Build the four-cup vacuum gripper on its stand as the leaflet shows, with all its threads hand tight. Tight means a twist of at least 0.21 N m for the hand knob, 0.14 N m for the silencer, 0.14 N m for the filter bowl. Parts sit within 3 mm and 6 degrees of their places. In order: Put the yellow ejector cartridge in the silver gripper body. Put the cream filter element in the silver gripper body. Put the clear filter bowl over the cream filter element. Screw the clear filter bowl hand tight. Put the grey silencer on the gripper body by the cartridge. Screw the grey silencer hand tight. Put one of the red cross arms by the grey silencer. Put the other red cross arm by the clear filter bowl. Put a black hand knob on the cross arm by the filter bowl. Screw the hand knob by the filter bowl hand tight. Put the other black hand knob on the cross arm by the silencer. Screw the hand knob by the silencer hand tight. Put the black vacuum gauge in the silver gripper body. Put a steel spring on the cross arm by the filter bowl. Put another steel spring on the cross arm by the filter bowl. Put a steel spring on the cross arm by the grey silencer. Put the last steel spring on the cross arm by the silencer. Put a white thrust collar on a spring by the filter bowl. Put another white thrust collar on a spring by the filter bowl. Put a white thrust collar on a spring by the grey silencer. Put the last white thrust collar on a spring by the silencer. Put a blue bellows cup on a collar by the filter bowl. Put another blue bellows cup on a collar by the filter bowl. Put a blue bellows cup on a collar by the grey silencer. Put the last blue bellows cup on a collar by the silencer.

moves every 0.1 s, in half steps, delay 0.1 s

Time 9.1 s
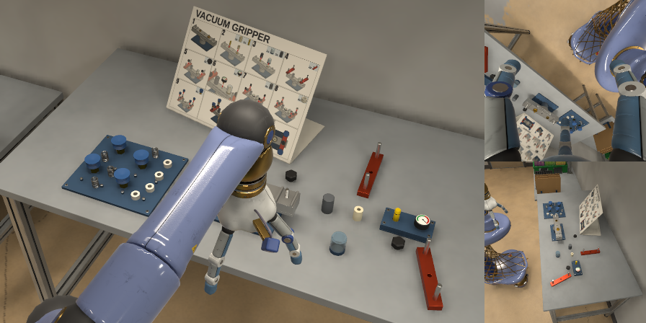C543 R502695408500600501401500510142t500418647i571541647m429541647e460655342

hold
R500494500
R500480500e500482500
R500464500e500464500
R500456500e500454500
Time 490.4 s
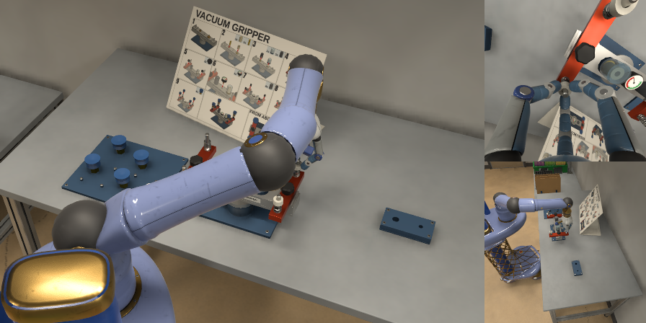C543 R534750519501600500408500539015t500484646i514508645m486508646e512677440

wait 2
Rt500504498i496497498m504496498
Rt500501500i499500500m501500500
Rt500499500i501500500m499500500
Rt500498500i501501500m499501500
Rt500498500i502501500m498501500
Rt500498500
hold
Rt500499500i501501500m499501500
R500494500t500499500i502501500m499501500
R502486499t500499500m499501500
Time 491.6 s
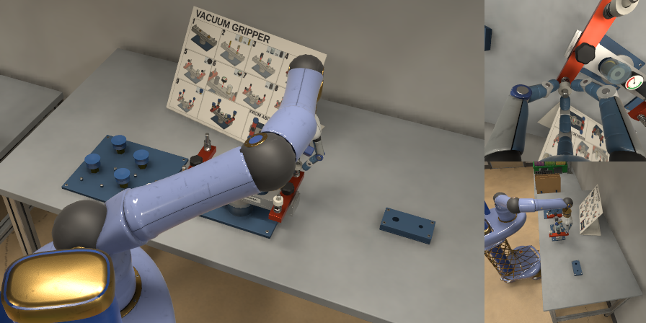C543 R534750519500600500408500539022t500480646i516510646m483509646e512678440

R502474499t500499500m499501500
R502466499t500499500
R500470500
R500484500
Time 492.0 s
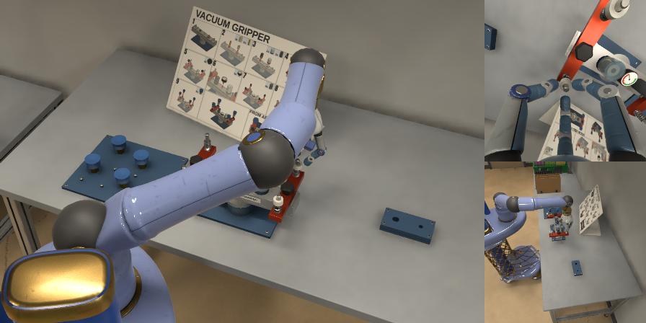C543 R535745519501600500408500539025t500479646i518511646m482510646e511676440

hold
hold
R498488501
R490478501
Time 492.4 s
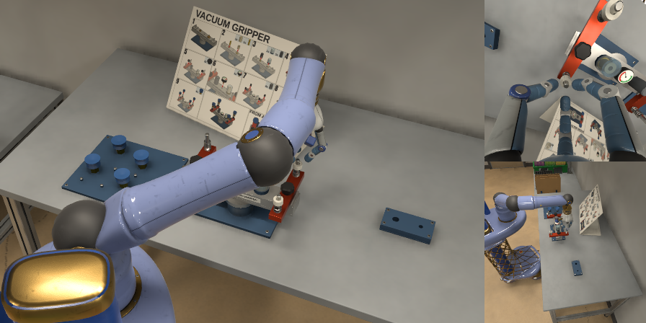C543 R535743519500600500408500539026t500479646i518511646m482511646e511675440

R466478504500494500500
R441486505500486500500
R419490510500478500500
R405494512500474500500
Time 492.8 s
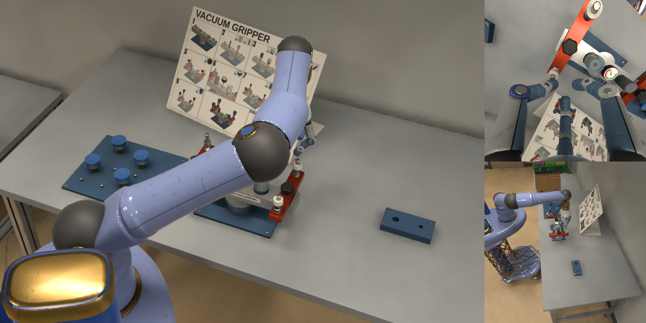C543 R526739519501600501406501533026t500479646i518511646m482511646e509671439

R400498514500472500500
R400500514501470502500
R399500512499470502500
R399500512499472502500
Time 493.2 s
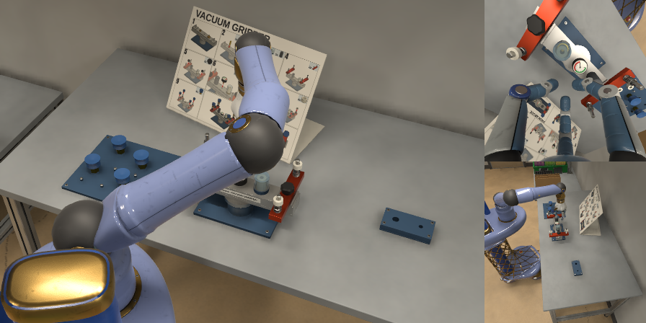C543 R505739522501600501401501512026t500479646i518511646m482511646e507667439

R394498515501472502500
R393498518501472502500
R394500517499472502500e489498541
R398502514499470502500i501500500e490502543
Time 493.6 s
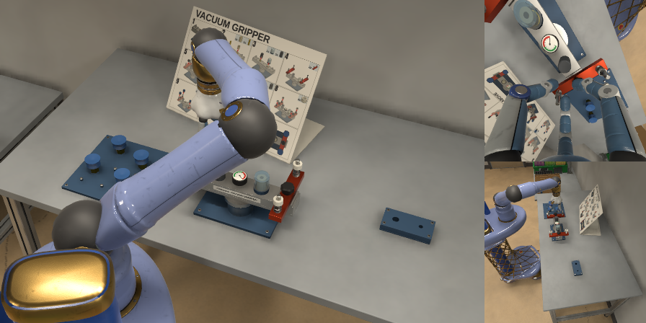C543 R482739525501600501400501492026t500479646i518511646m482511646e504664445

R400506514501470502500t500503499i497498499m504497499e487502546
R400512514501472502500t500501500i500500501m500499500e484502551
R404524514500472500500t500503499i497498499m503498499e484508557
R412538512500472500500t500499501i501501501m498501501
